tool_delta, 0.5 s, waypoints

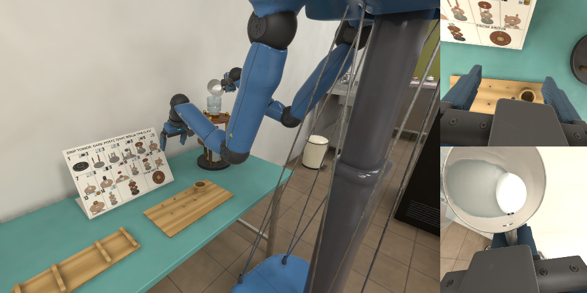R 34 213 1308, -20 38 90, -11 -92 36, 15. L -214 418 951, -25 93 28, 74 0 67, 94. Base. Camera 662, 0 41 91, 100 -1 0

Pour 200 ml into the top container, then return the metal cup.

R497493509535507513485 L500500500
